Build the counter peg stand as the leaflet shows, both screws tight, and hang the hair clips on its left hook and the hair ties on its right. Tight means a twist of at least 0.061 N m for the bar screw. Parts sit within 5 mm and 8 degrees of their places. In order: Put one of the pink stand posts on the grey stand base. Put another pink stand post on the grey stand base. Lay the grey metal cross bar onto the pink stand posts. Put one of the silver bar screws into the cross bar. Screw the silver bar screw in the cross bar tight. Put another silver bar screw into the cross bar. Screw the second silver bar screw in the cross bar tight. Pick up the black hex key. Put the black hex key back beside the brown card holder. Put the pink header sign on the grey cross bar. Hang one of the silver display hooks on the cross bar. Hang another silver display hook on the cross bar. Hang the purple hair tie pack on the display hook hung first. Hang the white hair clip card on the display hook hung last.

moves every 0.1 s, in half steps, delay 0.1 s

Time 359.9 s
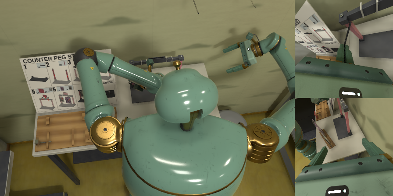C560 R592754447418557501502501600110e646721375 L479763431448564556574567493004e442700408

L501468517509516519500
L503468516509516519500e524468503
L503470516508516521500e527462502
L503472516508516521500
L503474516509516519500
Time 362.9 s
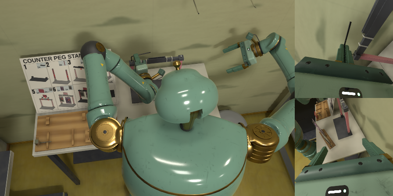C560 R592754447418557501502501600110e646721375 L486745450474504596501600496004e450692409

hold
L500502500
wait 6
L498500499
hold
L500502500
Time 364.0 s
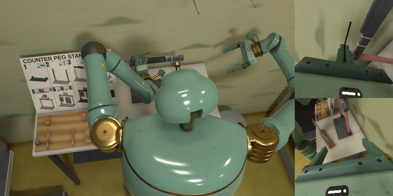C560 R592754447418557501502501600110e646721375 L486746450474504596501600496004e450693410

hold
hold
L501500498
L501502498
hold
hold
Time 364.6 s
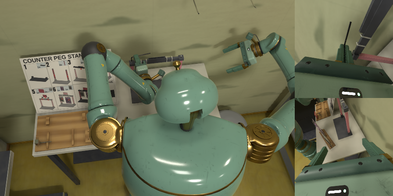C560 R592754447418557501502501600110e646721375 L486746450474504596501600496004e450694410

L501502498
hold
L500500500
hold
hold
hold
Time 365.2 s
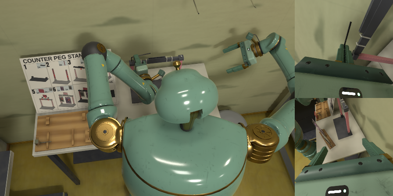C560 R592754447418557501502501600110e646721375 L487746450474504596501600496004e450694410

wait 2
L501500498
L501500498500504500500
L501500498498508499500e484500497
L501500498499510497500
L501500498501510498500e483500495
L501500498500510500500
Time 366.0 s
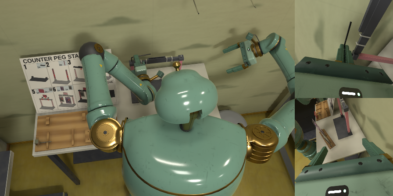C560 R592754447418557501502501600110e646722375 L487746450479504598501600496004e448694409

L501500496500510500500e487498496
L501500496500508500500
L501500498498508499500e485498495
L501500498498510499500
L499500496501510498500e485496495
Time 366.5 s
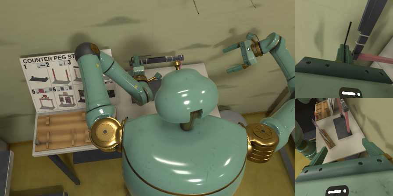C560 R592754447418557501502501600110e646721375 L487746449487505599500600495004e444693408

L499500496501510498500e483498495
L501500498500510500500
L501500498498510499500e491490495
Re498498499 L501500496498510499500
L501500498500510500500e483498493
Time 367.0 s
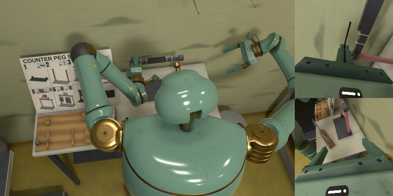C560 R592754447418557501502501600110e646722375 L487746449496504600500600496004e441692407

L501500498500510500500e475506492
Re500502500 L499500496500508500500
Le487502494
L501500498498502499500
L499500496500504500500e489506496
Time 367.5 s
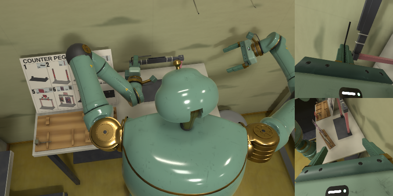C560 R592754447418557501502501600110e646720375 L487746449502504600500600496004e437691405

L501500498500504500500
L500500500500504500500e489502494
L501500498498506499500e482502492
L499500496498508499500e478504491
Re502502501 L499500496500508500500
